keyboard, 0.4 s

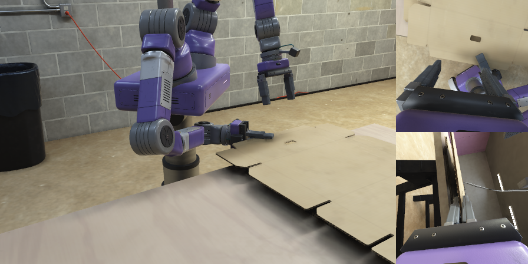R 215 431 1066, 92 -3 -38, -2 -100 4, 8. L 253 319 1135, 16 95 -27, -86 0 -51, 94. Camera 1267, -1 35 94, 100 2 0

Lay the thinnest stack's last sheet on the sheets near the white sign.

R> d26 f19 w19 i2 j1 x8
